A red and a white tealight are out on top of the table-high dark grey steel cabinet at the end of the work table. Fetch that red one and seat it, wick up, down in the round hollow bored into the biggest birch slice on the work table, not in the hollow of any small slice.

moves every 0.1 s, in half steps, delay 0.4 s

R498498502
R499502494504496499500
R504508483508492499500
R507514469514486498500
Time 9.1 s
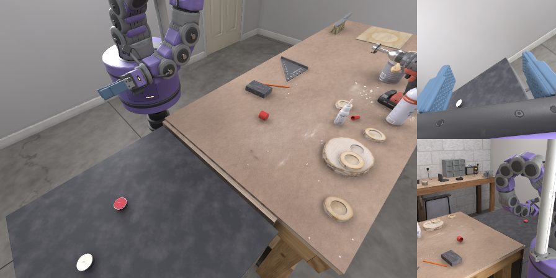C548 R417586372423507437445542572094e487529428

R511520454522480497500
R515526449526476496500
R514528447526474498500
R516530445526472498500
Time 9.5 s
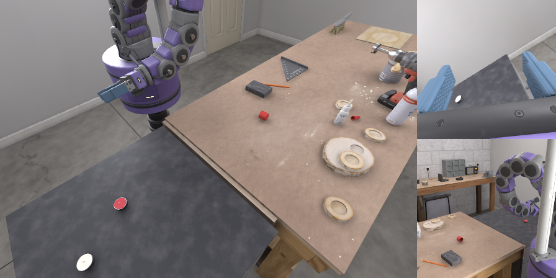C548 R418588369425510434442539571094e487529428

R516530445528472496494e488510502
R514528447528474496500e481508497
R515530449528474498491
R515532451528472498500e474500472
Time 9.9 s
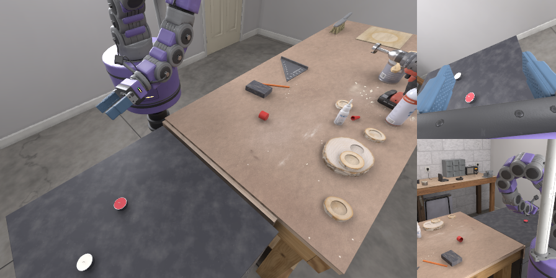C548 R422595357438523425430527566094e486530429

R513530452528474496496
R515534449528474496500
R515534451528472496496
R513534454528472496500
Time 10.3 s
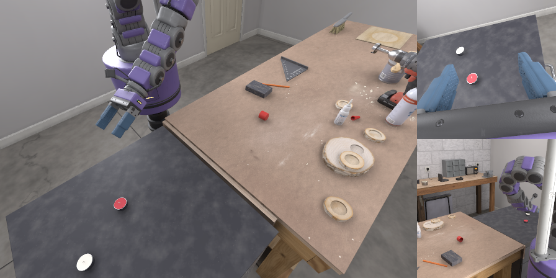C548 R426602345453540421418515556084e483534428

R515534451528472496495
R515534453528472496500
R514534456525472494495
R510536458525474494500e409482419
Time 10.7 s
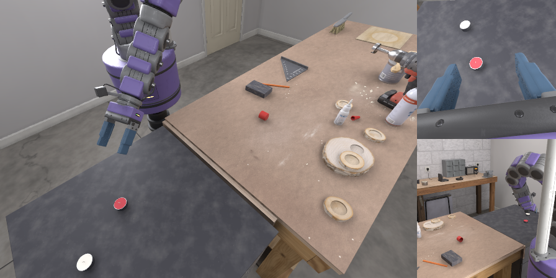C548 R429611335469558425409506542076e472527415

R507538463526474496500e412492424
R505532467520478497500e426502436
R502524475514484496500
R501522478508490497500
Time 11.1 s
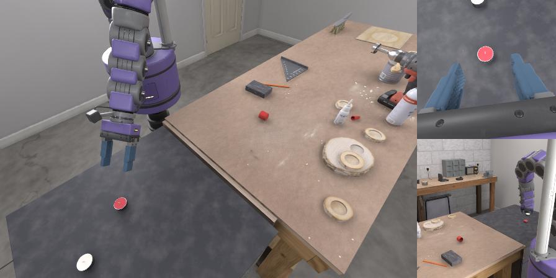C548 R433620325484573433403501525066e457522398

R499530480
R500524484
hold
hold
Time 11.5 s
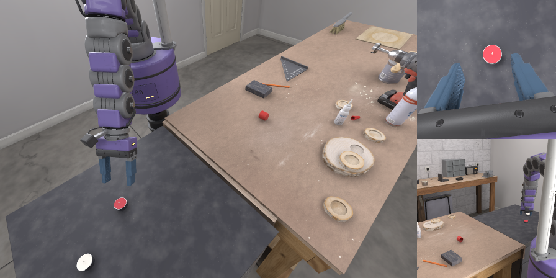C548 R434627318493581442401499511066e443522385

hold
hold
hold
hold
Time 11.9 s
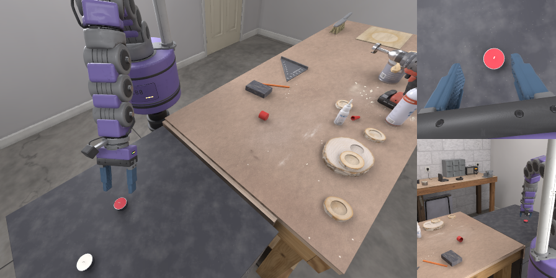C548 R434631315494582443401500510066e441526381

R496494503
R494494503
hold
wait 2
R490508487500500500494
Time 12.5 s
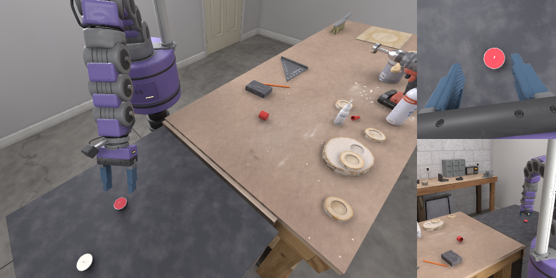C548 R434631315494582443401500510066e441526381

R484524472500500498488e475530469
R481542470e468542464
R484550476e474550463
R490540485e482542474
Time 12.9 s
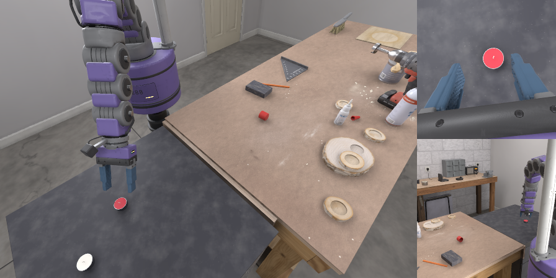C548 R434631315494582443401500510066e440526381

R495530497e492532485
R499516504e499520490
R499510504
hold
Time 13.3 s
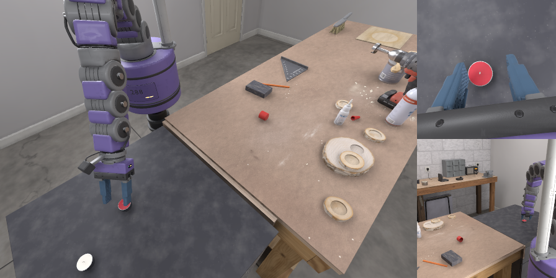C548 R431640308495582443401501510054e436534375

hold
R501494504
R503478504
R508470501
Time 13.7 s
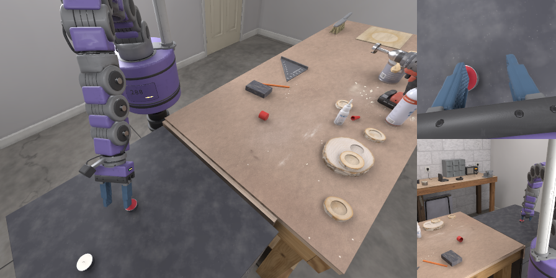C548 R431642308495582442401502510053e434536373

R516472502
R520476499
R520478499
R518496499
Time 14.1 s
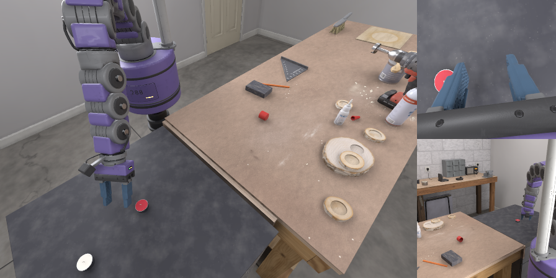C548 R432639308495582443401501510054e435535374

R516518500
R514532498e505554519
R508532499500500500500e494556517
R503532504e487548510
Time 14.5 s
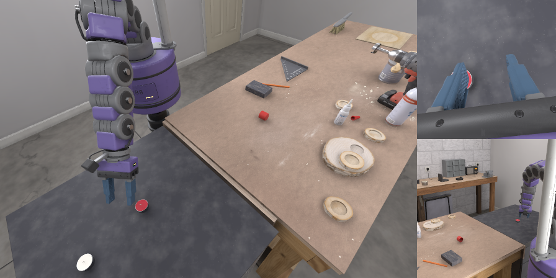C548 R436635308494582443401500510054e442533378

R498520502e488526498
Re491512497
hold
hold
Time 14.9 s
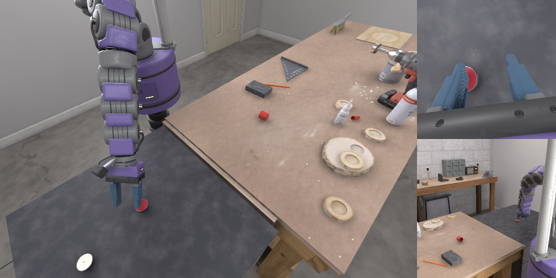C548 R439642307494582443401500510053e444542381

hold
R497500505
R497488505
R497476507
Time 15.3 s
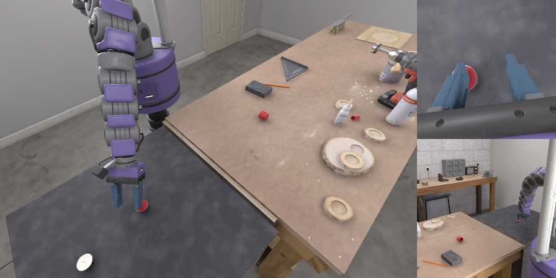C548 R439642307496582443401502510053e443544381

R495466509e508478515
R498470510e509486517
R495478509
R497486505
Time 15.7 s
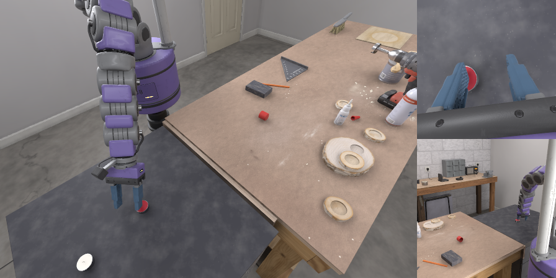C548 R440641306496582443400502510054e444542380

hold
hold
hold
hold
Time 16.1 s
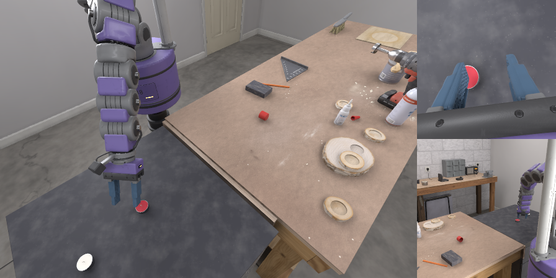C548 R439637307495582443401501510054e445538381

hold
R497494505
R497494507
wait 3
R503494504500494500500e498498498
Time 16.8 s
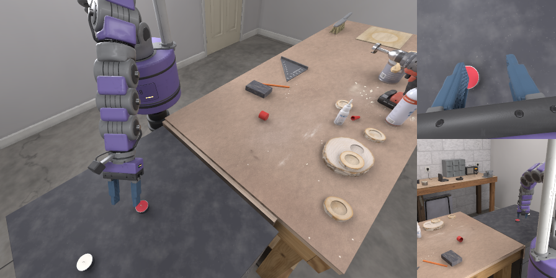C548 R439636307495582443401500510054e445537381

R509492503500488500500e495496497
R514492500498484500500e495508509
R520494499498478500500
R526502498500476500500
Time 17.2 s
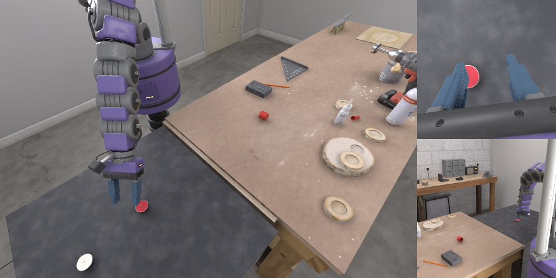C548 R440636307495582443401500510054e446537381

R526510500502476500500
R520510499500478500500
R512506500498484498500e481516497
R505504503500492498500e489508494
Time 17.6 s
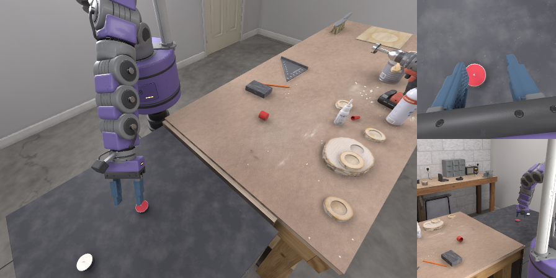C548 R443635307501582442400500498054e445538384

hold
hold
hold
hold
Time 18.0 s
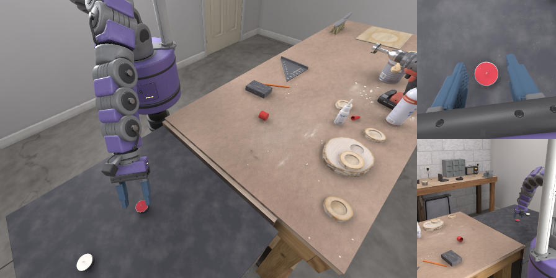C548 R449637306509582443401499483054e442541385

hold
hold
R500498500
hold
hold
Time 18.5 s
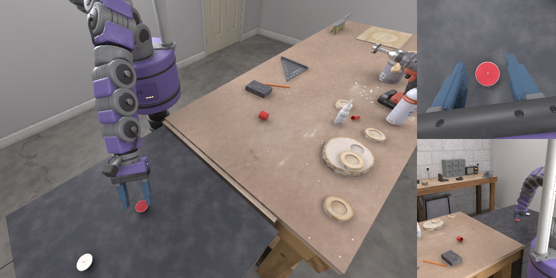C548 R449637306510582444402500482054e441542384

hold
R499504504
R499514504
R499518504
R498516502
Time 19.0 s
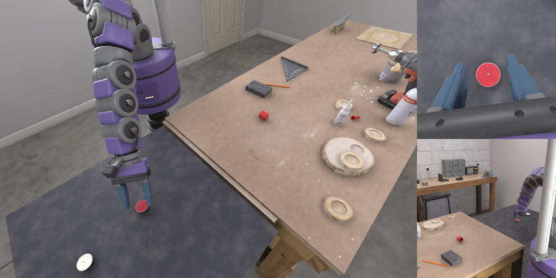C548 R449638306510582444402500482054e441542384

R499512504
R499508504
R499504504
hold
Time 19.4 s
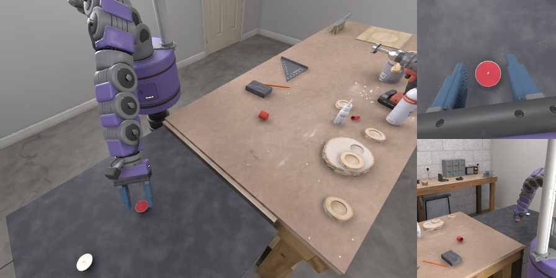C548 R449641306510582444402500482054e441544383

hold
hold
R500496502500500500488e504496487
R500498500500500500483e504496485
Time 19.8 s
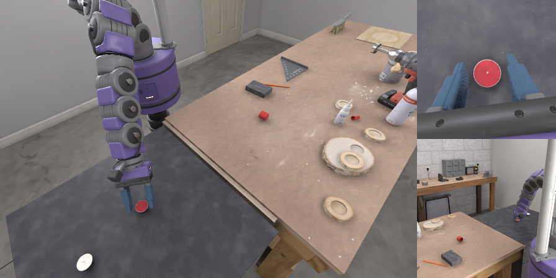C548 R449643306510582443402500482054e440546382

Re502498490
hold
hold
hold
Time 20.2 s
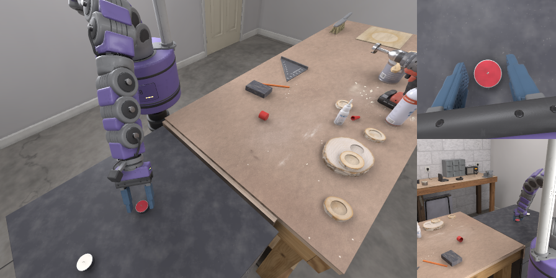C548 R450643306510582443402500482054e440545382

hold
R496494503500500500497
R498480502
R498464500
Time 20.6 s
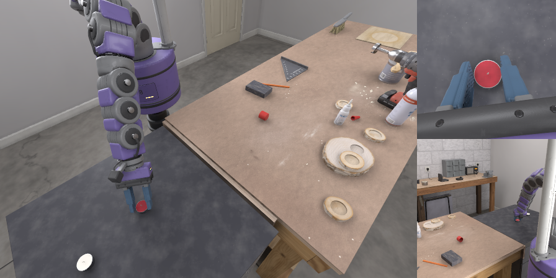C548 R449643306510582444402500482038e441545381

R497456496500496500496e501466494
R496452488500490500490e490462487
R494442471500482500500e468458472
R491436455500474498514e445454456
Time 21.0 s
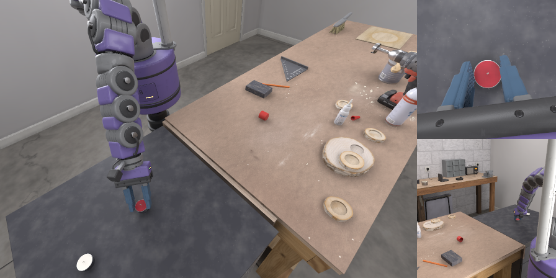C548 R449641306510582444402500482037e441544381

R487444439500470498500
R498514516500508500496e514514510
hold
hold
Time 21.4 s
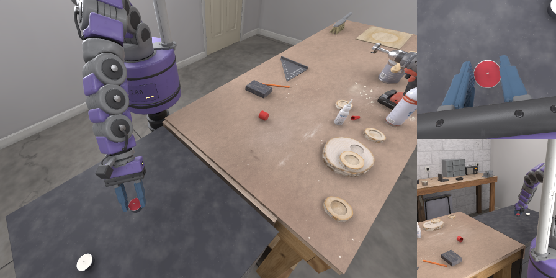C548 R449630301516582445404499472037e439536379

R495502509
hold
R498500502500500500519
R499506490
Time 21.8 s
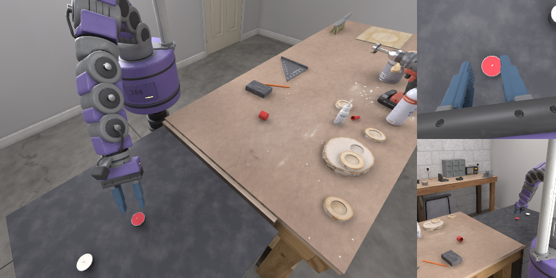C548 R449630301516582445404500472037e437534378

R499518482
R498534486
R497542492
R497538496
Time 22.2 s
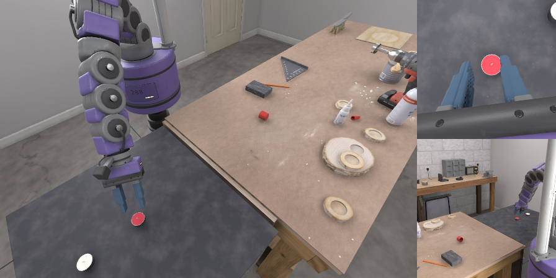C548 R449631301515582445404500473043e438535378

R498532500
R498524502
R498514502
R498504502
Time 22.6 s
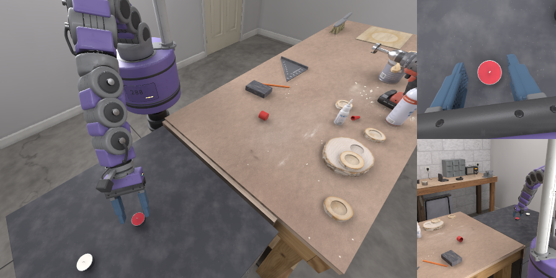C548 R449639297515582445404500473056e435540372

hold
hold
R498494500500500500486
R498492500500500500480
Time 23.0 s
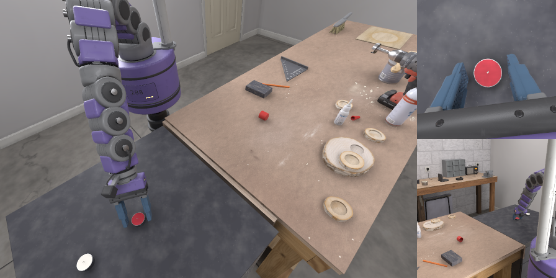C548 R449644297515582445404500473056e434545370

hold
hold
hold
R498492502
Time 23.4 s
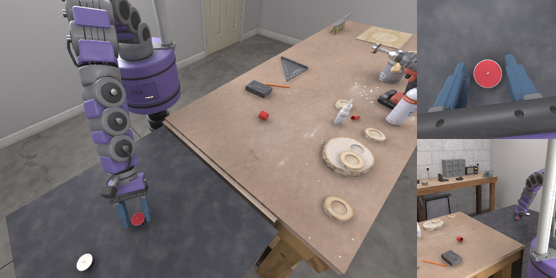C548 R449644297515582445404500473046e434545370

R498478502
R498462502
R498452500500494500500
R495448493500486500500
R490438475500478500500
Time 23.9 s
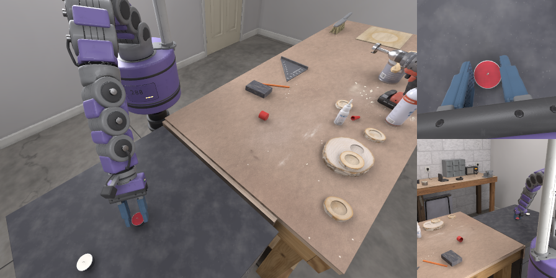C548 R449643296515582445404500473037e434544370

R486432458500474498500
R480444444500472498500
R475466441500474498500
R478482447498480498500
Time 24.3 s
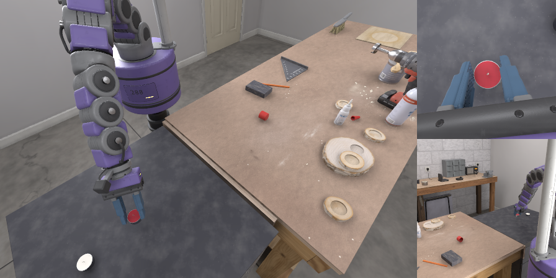C548 R449634295518582446405499468037e433537370

R482488458498486498500
R489496479
R493496495
hold
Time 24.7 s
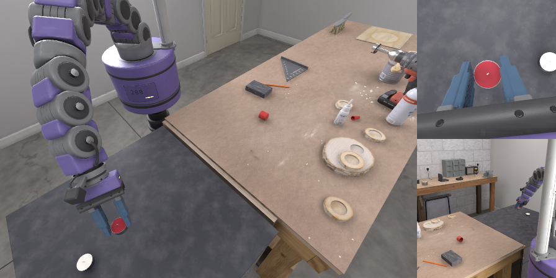C548 R446624284528582451413500450037e421535364

hold
hold
hold
R502496502
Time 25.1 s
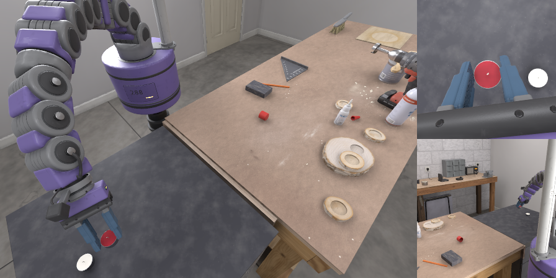C548 R443623278532582452416500445037e416539360

hold
hold
hold
B498503503
B492510513
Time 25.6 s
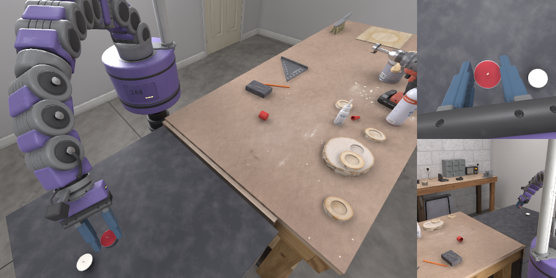C548 R444622278532582452416500445037e416539360

B484520527
B476530540
B469539551
B463544559
B460546564
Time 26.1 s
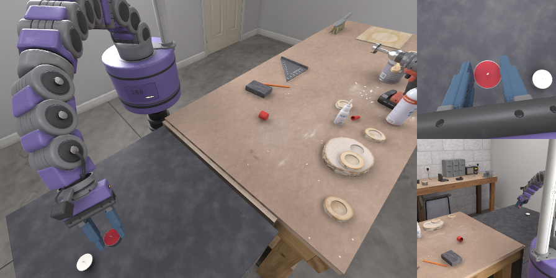C548 R447623279533582453417501444037e419539362

B460546565
B462544562
B465539556
B471533547
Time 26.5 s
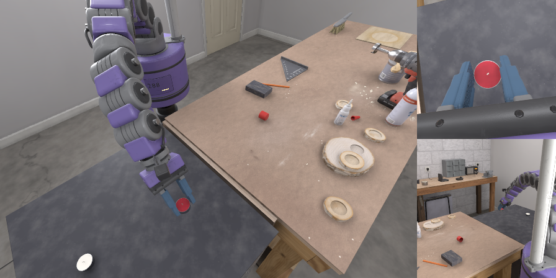C548 R493623302539582458427500432037e453539379

B479525535
B488516521
B497506510
B511501513
